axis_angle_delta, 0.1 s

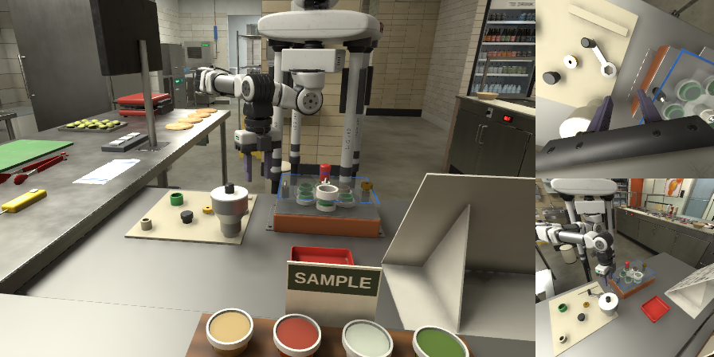R 706 11 119, 0 0 -100, -76 65 0, 44. Base. Camera 1449 338 418, -87 -35 -36, -38 93 1

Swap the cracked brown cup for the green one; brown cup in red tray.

position: -1.6 4.9 1.2; rotation: 0.01 0.00 -1.00 20.4
